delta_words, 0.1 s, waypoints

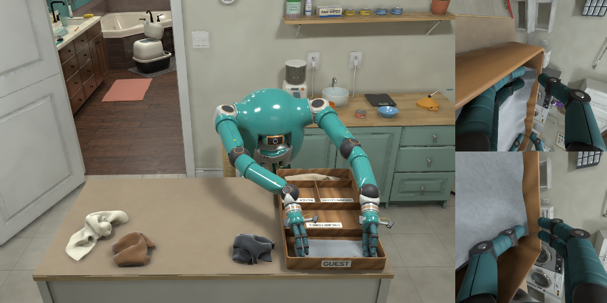R 228 1022 1100, 9 46 -88, -3 -89 -46, 19, tips 0 -19 145, 12 18 147, -12 18 146. L 467 1022 1092, -16 45 -88, 0 -89 -46, 20, tips 0 19 145, 12 -17 146, -12 -18 147. Base. Camera 1878, -2 48 87, 100 3 0

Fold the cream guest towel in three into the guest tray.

R right 1 tipaway 0 open 1t500501500i500500500m500499500 L up 1 near 1 tipaway 0 open 1t500500500i500500500m500500500 B500500500
